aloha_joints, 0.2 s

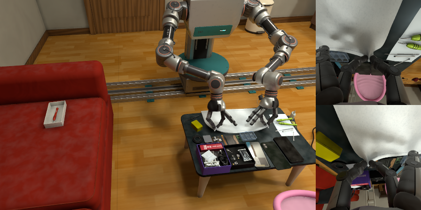R joints 68 23 -85 79 51 -70 -25, 753 -151 318, 40 1 -92, 6 100 3, 2, tips 0 -12 146, 23 94 136, 0 8 147, -23 96 135. L joints 71 19 -87 72 56 -65 -35, 773 125 318, 40 -6 -92, 9 100 -3, 2, tips 0 12 145, 23 -93 137, 0 -8 147, -23 -93 137. Torso joints 172. Base. Camera 1539 -571 1192, -75 10 -66, 14 99 -1
[1.236, 0.326, -1.526, 1.253, 0.969, -1.134, -0.618, 0.02, 0.000, 0.012, 0.145, 0.023, -0.093, 0.137, 0.000, -0.008, 0.147, -0.023, -0.093, 0.137, 1.190, 0.396, -1.478, 1.371, 0.882, -1.222, -0.439, 0.02, 0.000, -0.012, 0.146, 0.023, 0.094, 0.136, 0.000, 0.008, 0.147, -0.023, 0.096, 0.135, 0.172, 0.000, 0.000, 0.000]

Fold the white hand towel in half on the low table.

[1.234, 0.416, -1.527, 1.441, 0.873, -1.152, -0.506, 0.00, 0.000, 0.002, 0.140, 0.023, -0.086, 0.141, 0.000, 0.009, 0.140, -0.023, -0.086, 0.141, 1.185, 0.464, -1.480, 1.537, 0.789, -1.263, -0.342, 0.00, 0.000, 0.000, 0.141, 0.023, 0.090, 0.139, 0.000, -0.008, 0.140, -0.023, 0.089, 0.140, 0.172, 0.000, 0.000, 0.000]
